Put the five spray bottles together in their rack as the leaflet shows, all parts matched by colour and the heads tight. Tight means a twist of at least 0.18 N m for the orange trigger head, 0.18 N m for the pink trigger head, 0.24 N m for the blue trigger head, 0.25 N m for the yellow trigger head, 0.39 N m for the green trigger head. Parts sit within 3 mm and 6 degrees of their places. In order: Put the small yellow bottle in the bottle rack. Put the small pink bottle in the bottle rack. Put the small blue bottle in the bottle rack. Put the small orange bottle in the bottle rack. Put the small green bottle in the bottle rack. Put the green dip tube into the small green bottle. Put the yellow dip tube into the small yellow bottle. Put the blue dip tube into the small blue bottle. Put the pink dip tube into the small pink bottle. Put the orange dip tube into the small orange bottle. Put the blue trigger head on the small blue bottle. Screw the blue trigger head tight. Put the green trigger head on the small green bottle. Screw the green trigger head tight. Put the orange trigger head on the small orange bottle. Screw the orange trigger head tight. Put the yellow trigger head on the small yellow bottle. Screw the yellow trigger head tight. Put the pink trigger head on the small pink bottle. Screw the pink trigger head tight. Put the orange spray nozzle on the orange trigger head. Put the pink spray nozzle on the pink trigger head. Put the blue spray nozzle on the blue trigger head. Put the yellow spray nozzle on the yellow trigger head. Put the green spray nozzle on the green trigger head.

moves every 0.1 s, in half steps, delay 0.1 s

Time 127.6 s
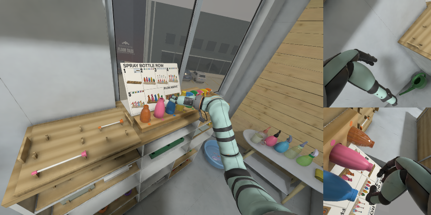C533 R529568370468539586406477475013t514521590i514557591m505536561e596606299 L390523239500600500551500414081t513510603i518411604m503410605e395527163 E469519

R423512431465518516500t500502499i500497499m500500498e476506511
R413508438467518515500t500501500i500499500m500500501e457504528
R411508442467518515500i500500501m500500501e442502537
R411508442465518516500e428500539
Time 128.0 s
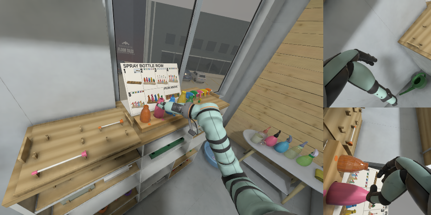C533 R514571356474556579407464495011t514522590i515556591m505536561e591607301 L390523239500600500551500414081t513510603i518411604m503410605e395527163 E469519

R409508442465518516500e416500538
R409504442465518516500e403498534
R411500442467518516500e393496529
R409498442467518516500e383496521
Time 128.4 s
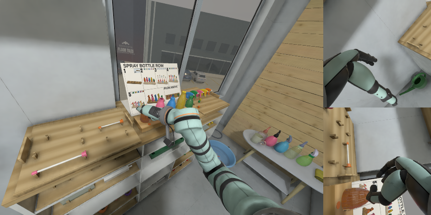C533 R495574342478573565412457519011t514522590i514556592m505536562e572607308 L390523239500600500551500414081t513510603i518411604m503410605e395527163 E469519

R409496442465518516500e376496508
R411494442465518516500e376494492
R411494442467518516500e379496475
R413498444467518515500e388496467
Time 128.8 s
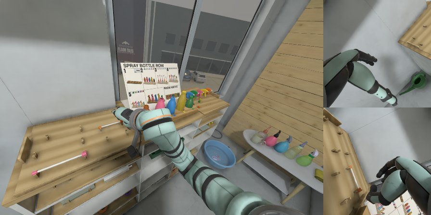C533 R473575326478587544422457546011t514522590i514556592m505536562e538606307 L390523239500600500551500414081t513510603i518411604m503410605e396527163 E469519

R422514449467518516500e431492479
R432536455467518516500e472490493
R444560462465518516500e500500500
R455574470467518516500e514512495
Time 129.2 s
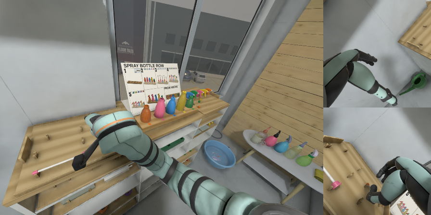C533 R455581313474594523434465566011t514522590i514556592m505536562e528605303 L391523239500600500551500414081t513510603i518411604m503410605e396527163 E469519

R465566478475514513500e512518489
R477546483482510511500e510512496
R490524490488506507500e510504502
R500506498
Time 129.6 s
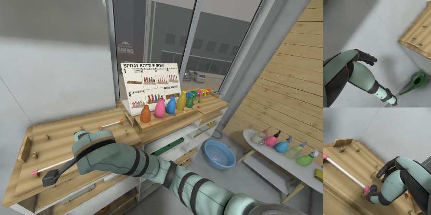C533 R448593308469594510443473578011t514522590i514556592m505536562e530607301 L391523239500600500551500414081t513510603i518411604m503410605e396527163 E469519

hold
hold
hold
hold
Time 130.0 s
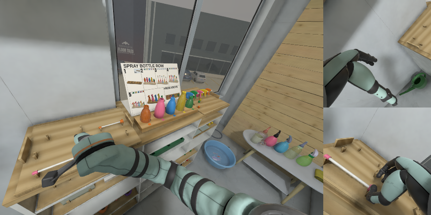C533 R448595308468594508444474579011t514522590i514556592m505536562e530607301 L390523239500600500551500414081t513510603i518411604m503410605e396527163 E469519

R504496500
R504496502
hold
hold
hold
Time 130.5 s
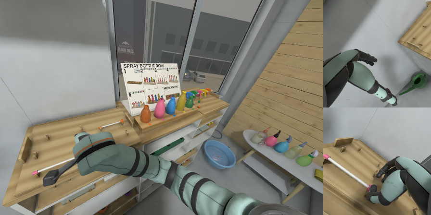C533 R448595308468594508444474579011t514522590i514556592m505536562e530607302 L390523239500600500551500414081t513510603i518411604m503410605e396527163 E469519

R500506498500498500500
R496518498500496502500t500502501i500498500
R492526498498496502500t500502500i500497499m500500499
R490530498498496502500i500499500m500501500
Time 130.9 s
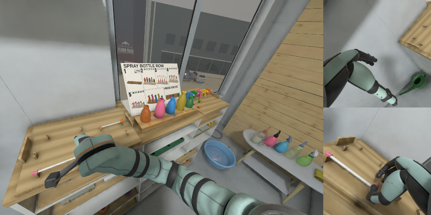C533 R446599308467594507442474578009t514524591i514555592m505536562e532608302 L390523239500600500551500414081t513510603i518411604m503410605e396527163 E469519

R492526498
R496516498t500501500i500497500m500500501
Rt501503500i501495500
R502502498i501495500
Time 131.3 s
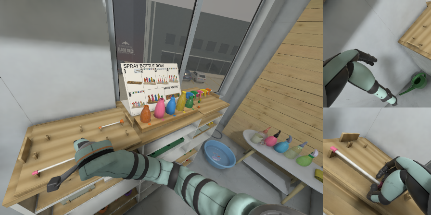C533 R445603308467594507442474577008t514525590i515554592m505537561e534609302 L390523239500600500551500414081t513510603i518411604m503410605e395527163 E469519

R502502500t500503500i500495500
Ri500495500
Rt500502500i501495500
Rt500503500i501495499
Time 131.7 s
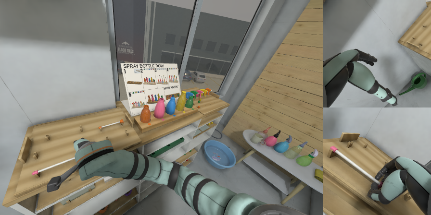C533 R445603308467594507442474577001t515528590i515548592m505536561e534609302 L390523239500600500551500414081t513510603i518411604m503410605e395527163 E469519

Rt500503500i500499499
Rt500504500
Rt500501500
Rt500501499i500496499m500500501
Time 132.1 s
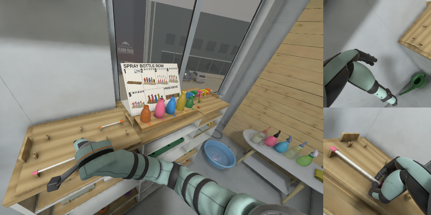C533 R445603308467594507442474577000t515531591i515547592m505536561e534609302 L390523239500600500551500414081t513510603i518411604m503410605e395527163 E469519

Rt500502498i501495498m500500498
R502498500
R502486498m500500497
R504470498
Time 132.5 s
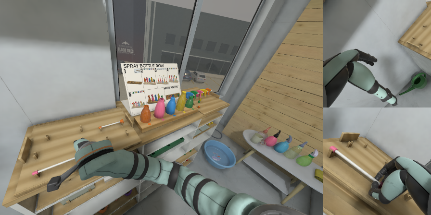C533 R445602308467594506442474577000t514530590i516545592m505537559e533609302 L390523239500600500551500414081t513510603i518411604m503410605e396527163 E469519

R508450504504498500500i500498499e485480513
R517438511510496498500e489472523
R535436528520490491500
R554440546531482487500
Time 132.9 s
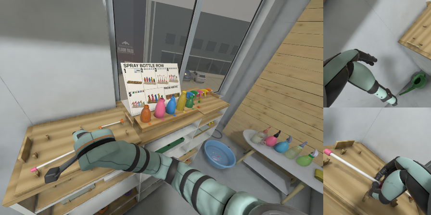C533 R447592310468594511439471574000t514530590i516545592m505536557e531605304 L391523239500600500551500414081t513510603i518411604m503410605e396527163 E469519

R565442555539478484500
R569442559541478482500
R571442559541476482500
R571444559541476482500
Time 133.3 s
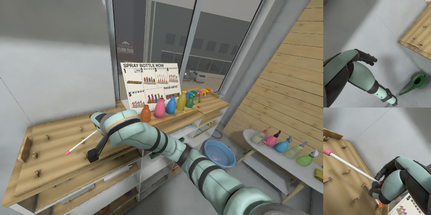C533 R463578326475589538423458548000t514530590i516545592m505536557e547594317 L390523239500600500551500414081t513510603i518411604m503410605e396527163 E469519

R571444559541478482500
R571446559541478482500
R571446561541476482500
R571446561541476482500t501503499i501497499
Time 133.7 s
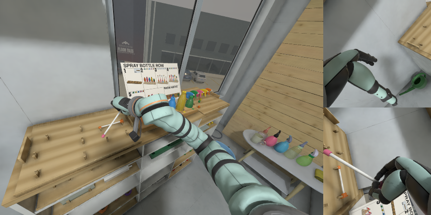C533 R475567339476578558413457522000t514530590i516545592m505536557e561587322 L390523239500600500551500414081t513510603i518411604m503410605e395527163 E469519

R571446561541478482500m500501499
R571446561543476482500
R571448561543476482500
R571448561543476484500
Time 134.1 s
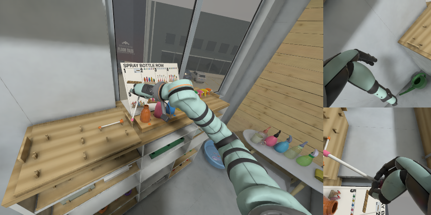C533 R492553356471555578406467489000t515530590i516545592m505537556e585577321 L390523239500600500551500414081t513510603i518411604m503410605e395527163 E469519

R571448561541476482500
R571446561541478482500e537482484
R569452561541478484500
R563460557537480486500
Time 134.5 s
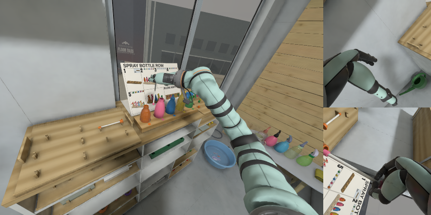C533 R506542372461533586408485464000t515530590i516545592m505537556e595573317 L390523239500600500551500414081t513510603i518411604m503410605e395527163 E469519

R544476542526488491500
R525494525514496495500
R510500510506498498500t501502499
R504498502502500498500i500498499
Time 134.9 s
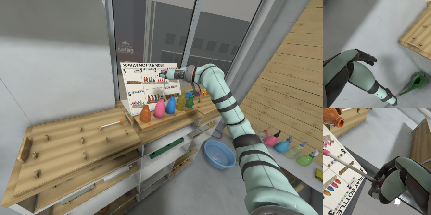C533 R512539379457523587410494457000t515530590i516545592m505537556e596574316 L390523239500600500551500414081t513510603i518411604m503410605e395527163 E469519

hold
Rm500499501
R500498496
hold
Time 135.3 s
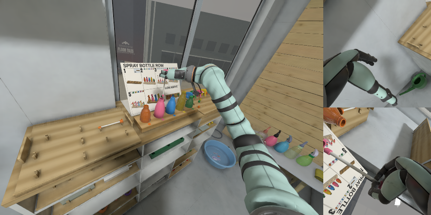C533 R512539379457523587410494457000t515530590i516545592m505537557e596573317 L390523239500600500551500414081t513510603i518411604m503410605e395527163 E469519

R500500498500500502500
R502502498500500504500
R502510496502500504500
R502518496502500506500
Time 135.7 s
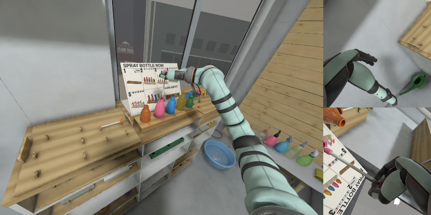C533 R512540379457522588410493457000t515530590i516545592m505536557e596576316 L390523239500600500551500414081t513510603i518411604m503410605e395527163 E469519

R502530498
R502540498
R500552496
R502566496
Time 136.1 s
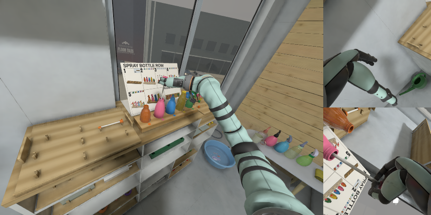C533 R512550378456521588410491457000t515530590i516545592m505536557e597583313 L390523239500600500551500414081t513510603i518411604m503410605e395527163 E469519

R502568496
R502560496
R502548496
R502534496
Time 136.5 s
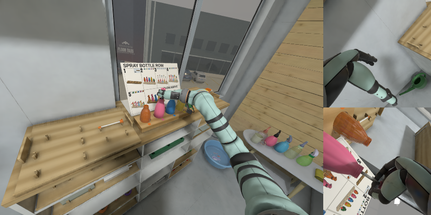C533 R513564378456520588410491457000t515530590i516545592m505536557e598592308 L390523239500600500551500414081t513510603i518411604m503410605e395527163 E469519

R502522496
R502512496
R500504496t500501500i500499500
R500500498t501500500i500499500
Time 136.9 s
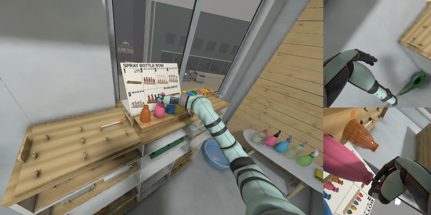C533 R513568378456520588410491457000t515530590i516545592m505536557e598595306 L390523239500600500551500414081t513510603i518411604m503410605e395527163 E469519

Rt500499500i500501500
Rt500498500i500502500
R502496498t500498500i500503500
Rt500497500i500503500
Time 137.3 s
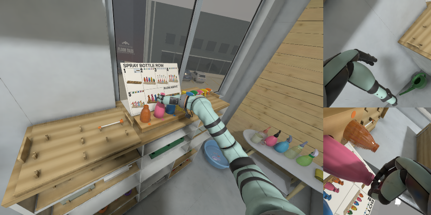C533 R513568378456521588410491457001t515528590i516547592m505536557e598595306 L390523239500600500551500414081t513510603i518411604m503410605e395527163 E469519

Rt499492501i499510499m500500502
Rt499489501i498512499m500500504
Rt499492500m500500504
Rt500497499
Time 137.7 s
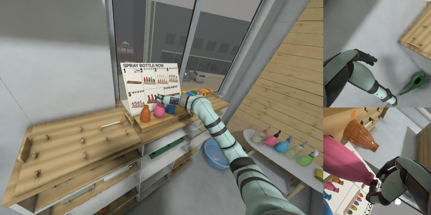C533 R513568378456521588410491457016t514518591i514559592m505536561e598595306 L390523239500600500551500414081t513510603i518411604m503410605e395527163 E469519

Rt500500499m500500502
hold
hold
hold
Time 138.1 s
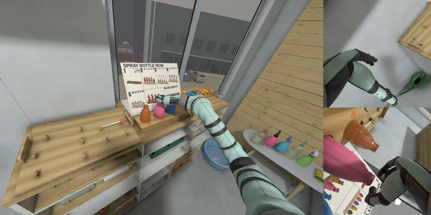C533 R513568378456521588410491457017t514519590i514560592m505536562e598595306 L390523239500600500551500414081t513510603i518411604m503410605e395527163 E469519

hold
hold
R500496496
hold
hold
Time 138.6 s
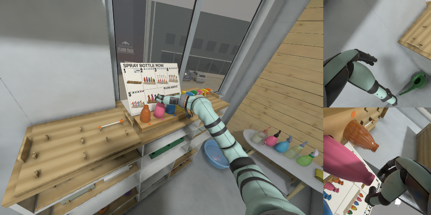C533 R513568377456521588410491457017t514519590i514560592m505536562e598595306 L390523239500600500551500414081t513510603i518411604m503410605e395527163 E469519

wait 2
Rt500498500i500502500
R502490496
R500482492500502502500
R489480484492506504500e492496508
